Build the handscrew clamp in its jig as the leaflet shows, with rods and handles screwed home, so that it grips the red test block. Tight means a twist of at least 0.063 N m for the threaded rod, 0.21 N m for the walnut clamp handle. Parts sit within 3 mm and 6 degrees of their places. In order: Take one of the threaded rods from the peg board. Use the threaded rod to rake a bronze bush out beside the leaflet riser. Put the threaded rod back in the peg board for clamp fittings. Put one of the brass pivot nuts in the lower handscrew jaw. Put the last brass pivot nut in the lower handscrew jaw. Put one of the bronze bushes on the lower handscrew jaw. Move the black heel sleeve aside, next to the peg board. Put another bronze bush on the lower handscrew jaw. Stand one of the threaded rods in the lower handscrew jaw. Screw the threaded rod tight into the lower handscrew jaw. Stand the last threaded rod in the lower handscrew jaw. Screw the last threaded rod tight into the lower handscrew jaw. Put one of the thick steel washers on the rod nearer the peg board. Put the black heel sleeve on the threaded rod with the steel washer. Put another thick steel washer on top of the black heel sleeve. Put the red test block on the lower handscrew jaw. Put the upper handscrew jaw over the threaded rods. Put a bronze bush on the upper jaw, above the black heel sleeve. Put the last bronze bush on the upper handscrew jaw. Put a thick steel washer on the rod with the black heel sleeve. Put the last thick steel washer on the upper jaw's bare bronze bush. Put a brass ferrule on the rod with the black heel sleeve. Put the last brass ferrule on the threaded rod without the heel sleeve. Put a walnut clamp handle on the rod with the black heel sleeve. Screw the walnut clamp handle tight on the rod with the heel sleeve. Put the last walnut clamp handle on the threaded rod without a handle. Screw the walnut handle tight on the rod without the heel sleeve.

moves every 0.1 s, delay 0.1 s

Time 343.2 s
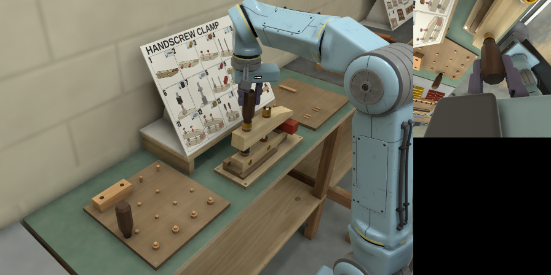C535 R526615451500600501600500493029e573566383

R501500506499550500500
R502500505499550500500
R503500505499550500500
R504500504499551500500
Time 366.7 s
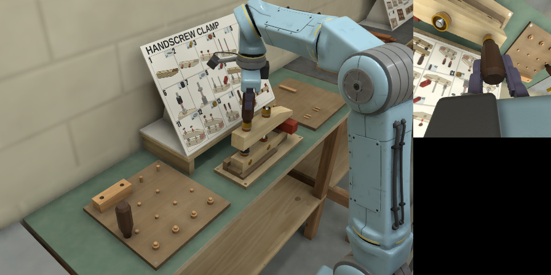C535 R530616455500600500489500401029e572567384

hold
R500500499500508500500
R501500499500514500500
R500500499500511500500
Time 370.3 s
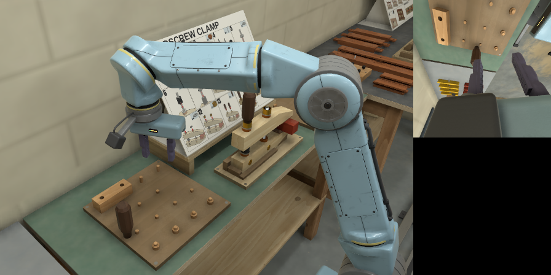C535 R471622403500600500598500481044e550572381

R467527470500471500500
R472529473500475500500
R481527483500483501500
R490516491499491501500
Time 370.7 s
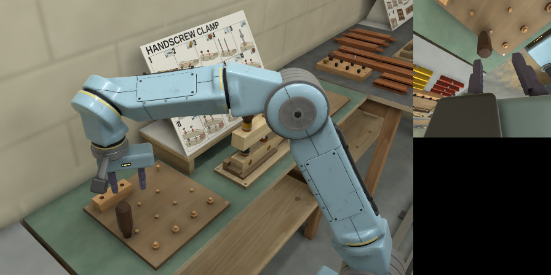C535 R457635391501600500597499524044e538578383

hold
R500500500500500500500
hold
R501500500500497500500
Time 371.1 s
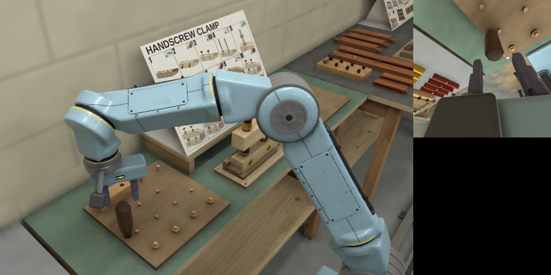C535 R454639388500600500595500532044e536579383

R503500498500483500500
R504504495500472500500
R503518496500479500500
R502531499
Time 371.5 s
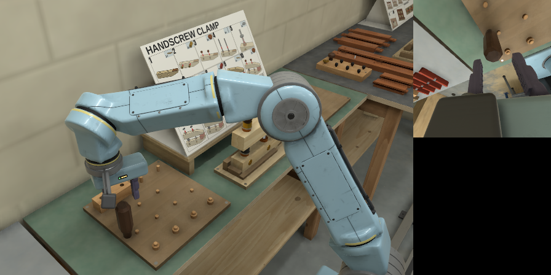C535 R455640387500600500585500553044e537579384

R501526500500499500500
R501513500
R501504500
R501502501500500500460
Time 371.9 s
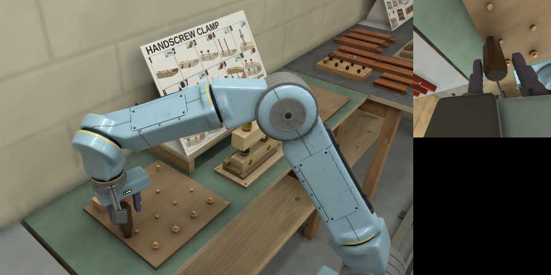C535 R456649387500600500581500559044e536580385

R501500501500500500460
R500500501500500500460
R500500500500500500466
hold
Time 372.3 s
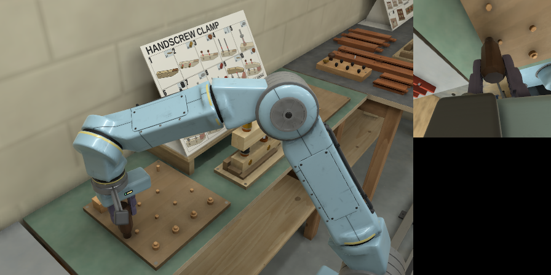C535 R456650387500600500581500559030e536580385

hold
hold
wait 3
R505485499500498500500
R512470499500494500500
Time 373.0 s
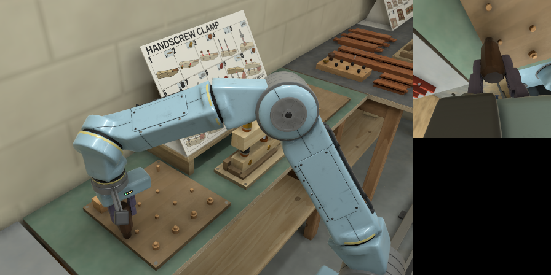C535 R457649387500600500581500559029e537579384

R526464499500488500500
R537466500500483500500
R543468505500481500500
R544473512500480499500
